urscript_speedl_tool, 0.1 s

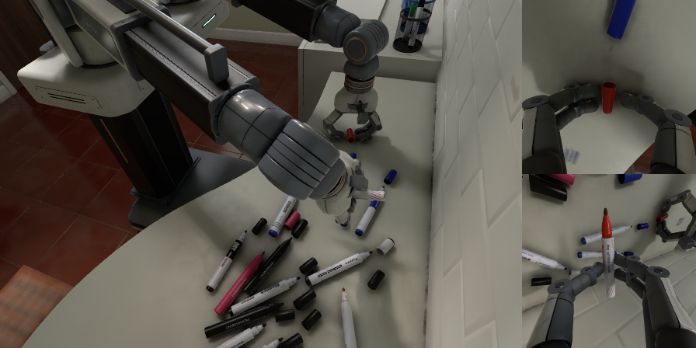R 115 434 321, 40 82 41, 18 -51 84, 11, tips 0 -14 145, 12 14 146, -12 14 146. L 172 536 572, 0 100 0, -100 0 6, 26, tips 0 22 129, 12 -21 130, -12 -21 131. Camera 536, -7 75 66, 100 10 0

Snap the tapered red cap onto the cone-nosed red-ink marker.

speedl(in_tool([0.000, 0.000, 0.000, 0.00, 0.00, 0.00]), a=5) # right
rq_move(255) # right
set_thumb([0.000, 0.000, 0.000]) # right
set_index([0.000, 0.000, 0.000]) # right
set_middle([0.000, 0.000, 0.000]) # right
speedl(in_tool([0.000, 0.000, 0.000, 0.00, 0.00, 0.00]), a=5) # left
rq_move(205) # left
set_thumb([0.000, -0.021, 0.005]) # left
set_index([0.000, 0.021, 0.004]) # left
set_middle([0.000, 0.025, 0.002]) # left
